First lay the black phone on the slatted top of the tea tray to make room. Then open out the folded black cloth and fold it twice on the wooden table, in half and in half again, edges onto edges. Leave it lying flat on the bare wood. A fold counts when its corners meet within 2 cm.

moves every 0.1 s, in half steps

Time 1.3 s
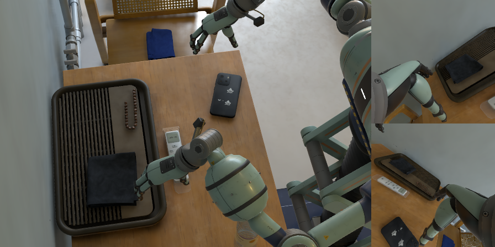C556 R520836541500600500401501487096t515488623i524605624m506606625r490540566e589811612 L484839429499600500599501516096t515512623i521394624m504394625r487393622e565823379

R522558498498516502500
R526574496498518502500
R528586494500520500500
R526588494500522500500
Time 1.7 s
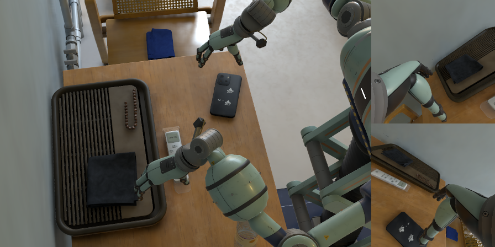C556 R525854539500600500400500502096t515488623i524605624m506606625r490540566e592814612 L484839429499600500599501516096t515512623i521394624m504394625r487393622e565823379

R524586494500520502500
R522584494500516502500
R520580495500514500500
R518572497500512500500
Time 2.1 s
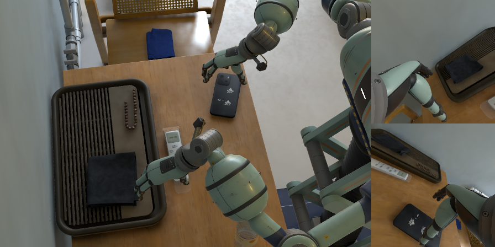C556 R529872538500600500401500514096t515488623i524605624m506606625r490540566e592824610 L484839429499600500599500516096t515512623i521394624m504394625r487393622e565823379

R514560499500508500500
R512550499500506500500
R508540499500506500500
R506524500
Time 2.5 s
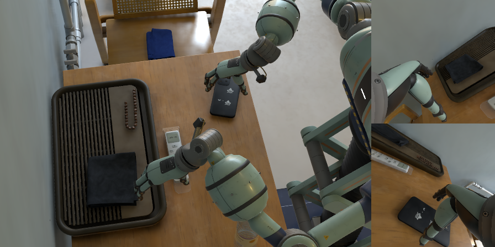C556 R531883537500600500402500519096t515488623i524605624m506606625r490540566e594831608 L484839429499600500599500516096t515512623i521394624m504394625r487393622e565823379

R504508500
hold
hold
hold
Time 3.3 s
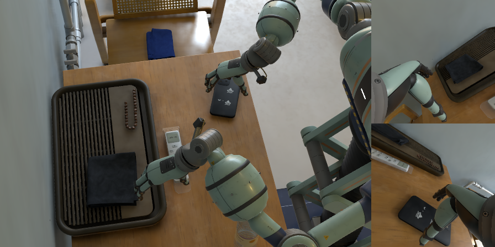C556 R531883538500600500402500519096t515488623i524605624m506606625r490540566e594831608 L484839429499600500599501516096t515512623i521394624m504394625r487393622e565823379

hold
hold
R500506502
R496512504
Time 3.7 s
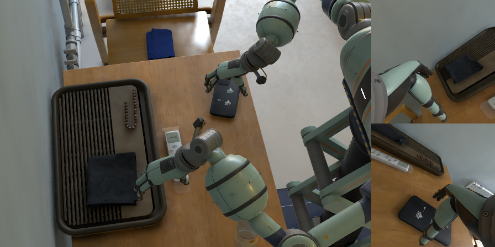C556 R530884538500600500402500519096t515488623i524605624m506606625r490540566e594831608 L484839429499600500599501516096t515512623i521394624m504394625r487393622e565823379

R494516504500500502500
R496516504
hold
R502502502
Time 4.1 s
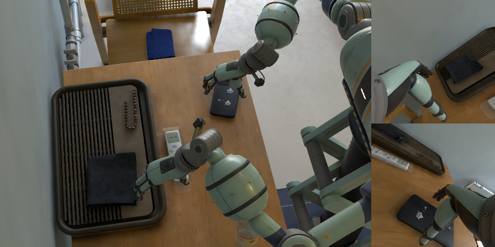C556 R529887538500600500402499519096t515488623i524605624m506606625r490540566e595832608 L484839429499600500599500516096t515512623i521394624m504394625r487393622e565823379

hold
hold
hold
R502504502
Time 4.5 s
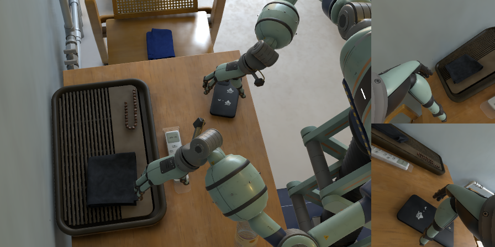C556 R529887538499600500402499519096t515488623i524605624m506606625r490540566e595832608 L484839429499600500599501516096t515512623i521394624m504394625r487393622e565823379

R502508500
R502510500
R502510502
R504510502
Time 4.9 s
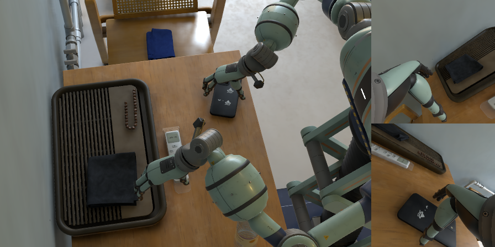C556 R529889538500600500402499519096t515488623i524605624m506606625r490540566e595834607 L484839429499600500599500516096t515512623i521394624m504394625r487393622e565823379

R504510500
R502510500
R502510502
R502510502
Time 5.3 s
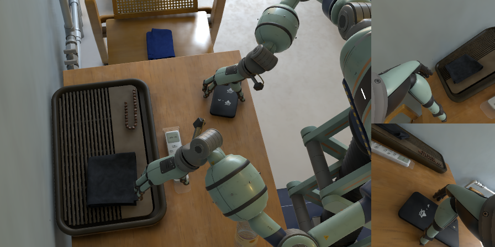C556 R529891538499600500402499519096t515488623i524605624m506606625r490540566e596835607 L484839429499600500599501516096t515512623i521394624m504394625r487393622e565823379

R502498500 L504498500
R504498502
hold
hold
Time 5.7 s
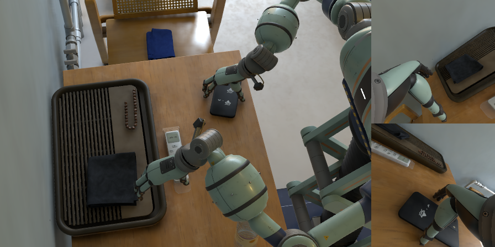C556 R529891538499600500402499519096t515488623i524605624m506606625r490540566e596835607 L484839429499600500599500516096t515512623i521394624m504394625r487393622e565823379

hold
hold
R502498502t500501500i500497501m500499500
Rt500504501i500493501m500496500
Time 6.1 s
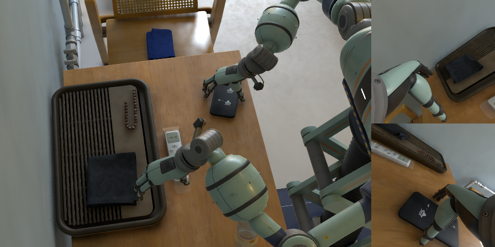C556 R529891538499600500402499519096t515488623i524604625m506606625r490540566e596835607 L484839429499600500599500516096t515512623i521394624m504394625r487393622e565823379

Rt500507501i500490501m500492500
Rt500509501i500489500m500490500
Rt500510501i500490500m500489500
Rt500501500i500491500m500489500
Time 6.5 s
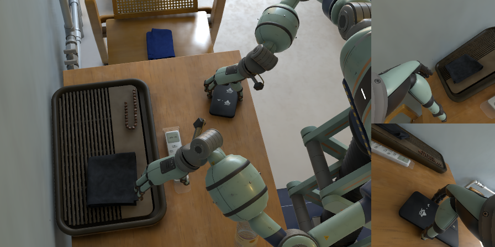C556 R529891538499600500402499519081t515497624i524591625m506594625r490540566e596835607 L484839429499600500599501516096t515512623i521394624m504394625r487393622e565823379

R502498502i499500500m500490500
Rt500512501i499495500m500499500r500500499
Rt501526501i499491500m500497500r500500497
Rt502536499i499486500m500493499
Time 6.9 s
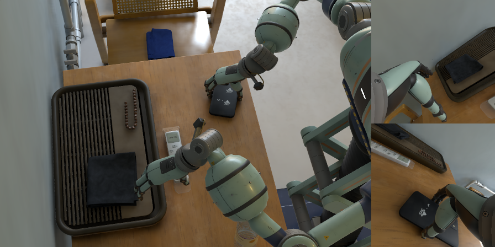C556 R529891538499600500402499519077t515499625i523591625m506592625r490540565e596835607 L484839429499600500599501516096t515512623i521394624m504394625r487393622e565823379

Rt501532499i499485500m500490499r500500497
Ri499481500m500487499r500500497
Rm500486499
Rr500500497
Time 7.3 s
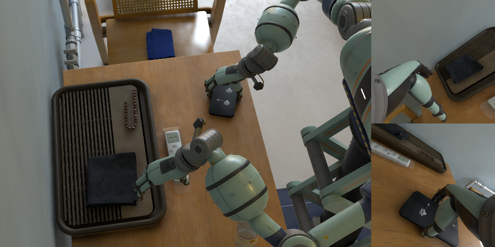C556 R529891538499600500402499519076t515500625i523591625m506591625r490540561e596835607 L484839429499600500599500516096t515512623i521394624m504394625r487393622e565823379

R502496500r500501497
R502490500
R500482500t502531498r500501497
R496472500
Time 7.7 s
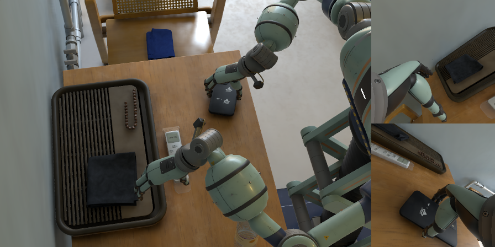C556 R529889538499600500402499519076t515500625i524591625m506591625r490541558e595834607 L484839429499600500599500516096t515512623i521394624m504394625r487393622e565823379

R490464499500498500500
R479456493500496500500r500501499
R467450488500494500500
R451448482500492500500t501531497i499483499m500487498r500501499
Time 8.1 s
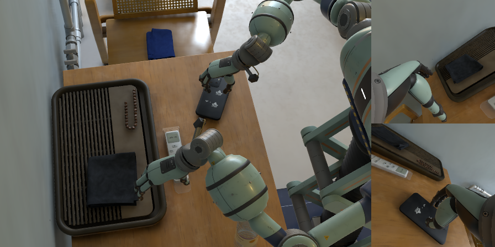C556 R522879536499600500401499515034t517528623i522574625m506579624r490542556e591833606 L484839429499600500599501516096t515512623i521394624m504394625r487393622e565823379

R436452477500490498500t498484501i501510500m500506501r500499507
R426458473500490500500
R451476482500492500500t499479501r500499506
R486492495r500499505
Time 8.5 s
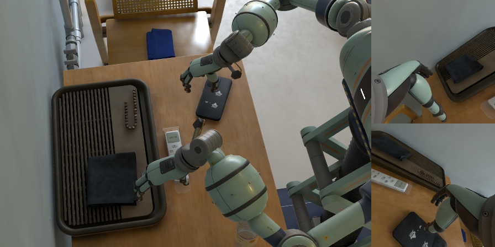C556 R510872531501600500400501509061t515509625i523585625m506585625r490541563e581838599 L484840429500600500599500516096t515512623i521394624m504394625r487393622e565823379

hold
R504498502500500500500t500501500i500499500m500499500
R506504502500504500500t500498500i500503500m500502500 L504498500
R510510505500508500500t500494500i500506500m500506500
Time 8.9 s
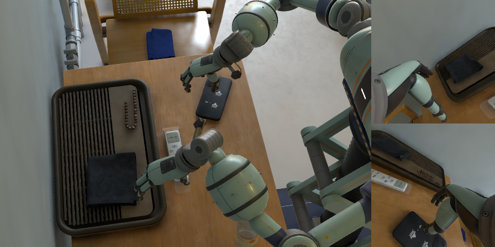C556 R510873532501600500401501511063t515508624i523586626m506586625r490540566e581838599 L484839429499600500599501516096t515512623i521394624m504394625r487393622e565823379

R517518509500514502500t500490500i500510500m500509500
R521524511500518502500t500489500i500511500m500511500
R523530510500516500500t500489500i500510500m500511500
R521530509500514500500t500489499i500508500m500511500
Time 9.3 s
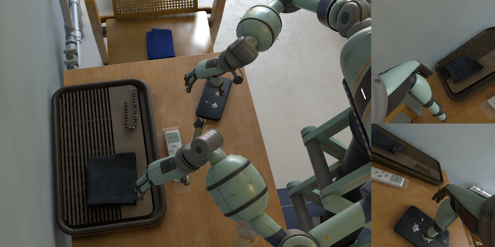C556 R514879534500600500403500522091t515494625i524600626m506600626r490540566e584840599 L484839429499600500599501516096t515512623i521394624m504394625r487393622e565823379

R519530507500510502500t500492499i500507499m500509500
R514526505500506502500i500505499
R510522505
R508516503
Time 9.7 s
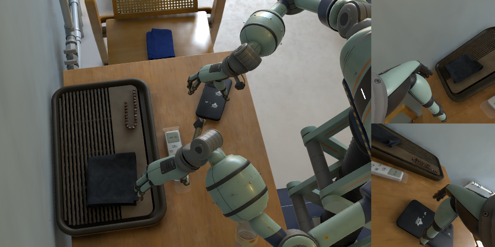C556 R517884535500600500404500526096t515488623i524605625m506607626r490540566e587842599 L484839429499600500599500516096t515512623i521394624m504394625r487393622e565823379

R506508502
hold
R502500500
hold
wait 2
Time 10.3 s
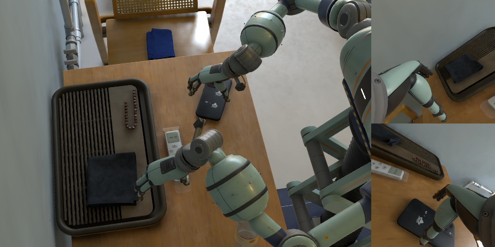C556 R517885535500600500403500526096t515488623i524605625m506607626r490540566e587843599 L484839429499600500599501516096t515512623i521394624m504394625r487393622e565823379

hold
hold
hold
hold
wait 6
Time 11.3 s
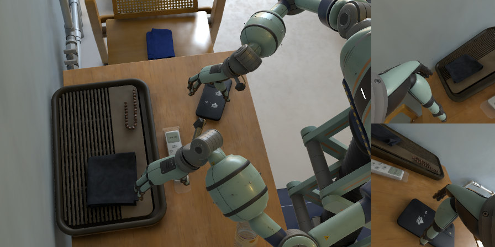C556 R517885535500600500403500526096t515488623i524605625m506607626r490540566e587843599 L484839429499600500599501516096t515512623i521394624m504394625r487393622e565823379

hold
hold
hold
hold
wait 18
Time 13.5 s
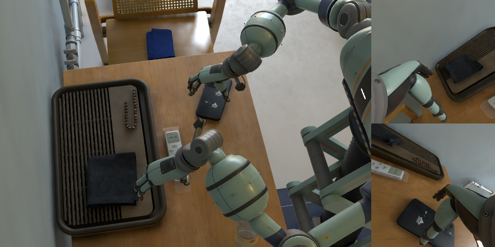C556 R517885535500600500403500526096t515488623i524605625m506607626r490540566e587843599 L484839429499600500599501516096t515512623i521394624m504394625r487393622e565823379

R506502506500502500500
R511504507
R513504507500502500500
R513504507500502500500
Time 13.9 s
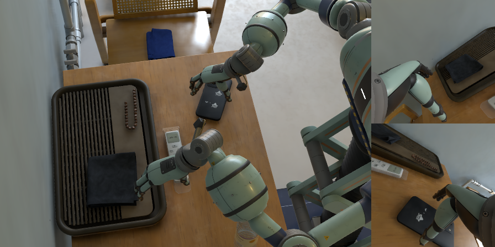C556 R519886536500600500404500527096t515488623i524605625m506607626r490540566e588842600 L484839429499600500599501516096t515512623i521394624m504394625r487393622e565823379

R508502505500502500500
hold
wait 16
R504500502
R504506502
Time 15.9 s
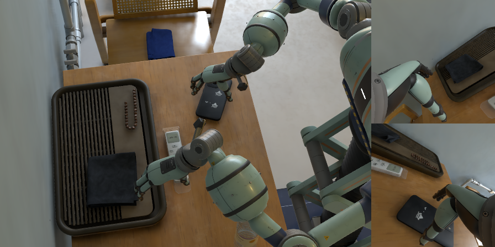C556 R519887536500600500404500528096t515488623i524605625m506607626r490540566e589842600 L484839429499600500599500516096t515512623i521394624m504394625r487393622e565823379

R502510502
R502510500
R502510500
R502510500
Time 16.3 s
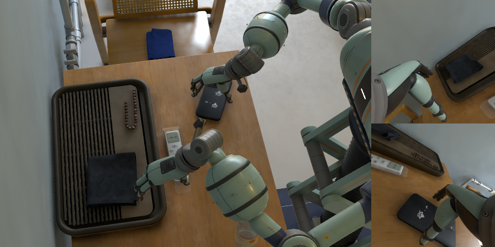C556 R519889536500600500404500528096t515488623i524605625m506607626r490540566e590843600 L484839429499600500599501516096t515512623i521394624m504394625r487393622e565823379

R502510502
R504510502
R504510500
R502510500
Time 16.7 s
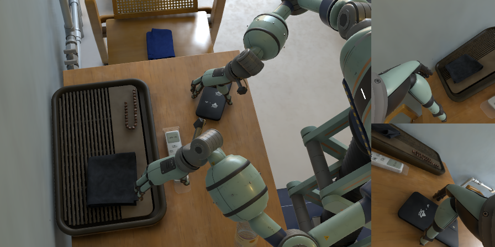C556 R519891536500600500404500528096t515488623i524605625m506606625r490540566e590843600 L484839429499600500599501516096t515512623i521394624m504394625r487393622e565823379

R504498500
hold
R500498502
L504498500
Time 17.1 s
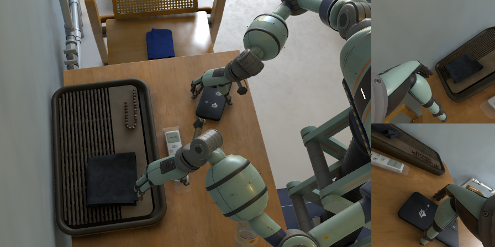C556 R519891536500600500404500528096t515488623i524605625m506607626r490540566e590844600 L484839429500600500599500516096t515512623i521394624m504394625r487393622e565823379

hold
hold
hold
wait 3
Rt500508502i500496501m500496500
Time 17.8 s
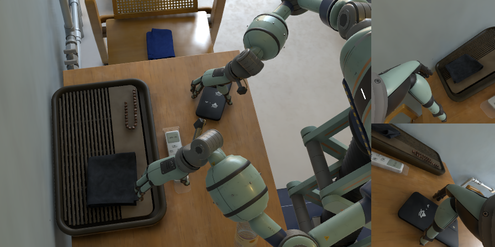C556 R519891536500600500404500528096t515488623i524605625m506607626r490540566e590843600 L484839429499600500599501516096t515512623i521394624m504394625r487393622e565823378

R502496502t500512502i500493501m500493500
Rt500514501i500490500m500490500
R502498500t500507501i500494499m500489500
Rt500496500m500489500
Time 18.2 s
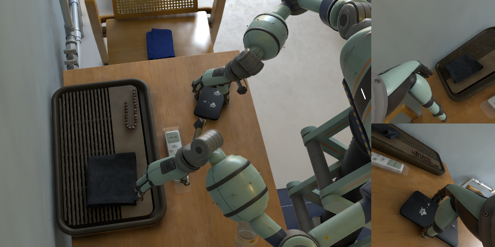C556 R519891536500600500404500528080t515499625i523594626m506595626r490540566e590843600 L484839429499600500599501516096t515512623i521394624m504394625r487393622e565823378

Ri500507499m500489500
Rt500512501i500499501m500498500r500500499
Rt501527500i500492501m500495499r500500497
Rt501535498i499484501m500491499
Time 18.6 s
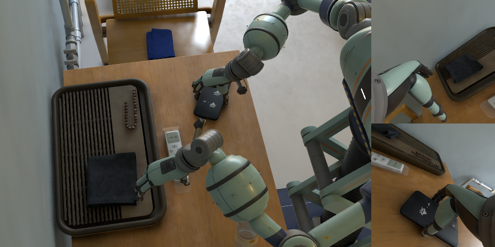C556 R519891536500600500404500528077t516502626i523595626m506594625r490540564e590843600 L484839429499600500599501516096t515512623i521394624m504394625r487393622e565823378

Rt500528498i499487501m500484499r500500497
Ri499485501m500482498r500500497
hold
Rr500500497
Ri499487501r500501497
